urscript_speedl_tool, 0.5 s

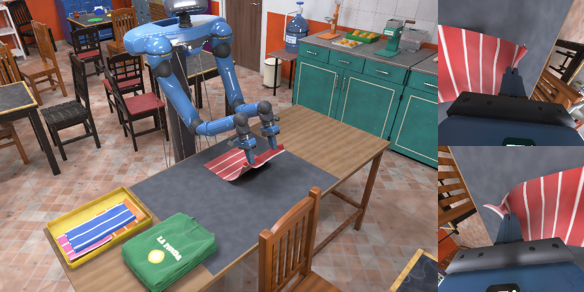R 130 1007 1351, 23 93 -27, -61 36 71, 2. L 261 1006 1469, 24 93 -27, 61 -36 -71, 2. Base. Camera 1981, -2 56 83, 100 3 0

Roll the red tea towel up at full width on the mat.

speedl(in_tool([-0.001, -0.071, -0.106, 0.43, 0.00, 0.00]), a=5) # right
rq_move(252) # right
speedl(in_tool([0.000, 0.073, -0.105, -0.43, 0.00, 0.00]), a=5) # left
rq_move(255) # left
set_base([0.000, 0.000, 0.000])
